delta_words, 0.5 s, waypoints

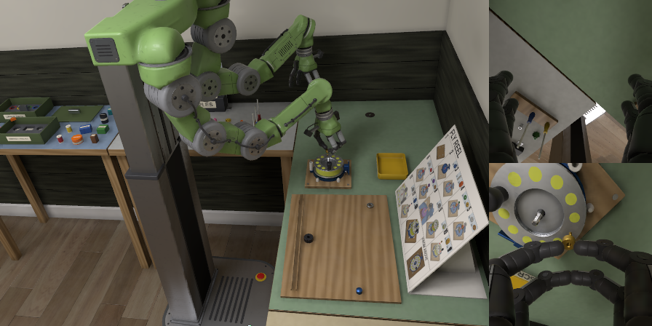R 204 960 1387, 17 98 10, -51 0 86, 9, tips 19 -14 131, 18 11 131, -18 6 129, -18 -6 129. L 146 862 1669, 0 100 0, 54 0 -84, 126, tips 18 74 147, 18 -74 147, -18 -74 147, -18 74 147. Base. Camera 1041, -7 58 81, 99 12 0

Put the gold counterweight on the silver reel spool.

R down 10 away 2 tipaway 0 close 9t500508496i500488494m500492495r500508495 L right 0 tipaway 0 B500500500
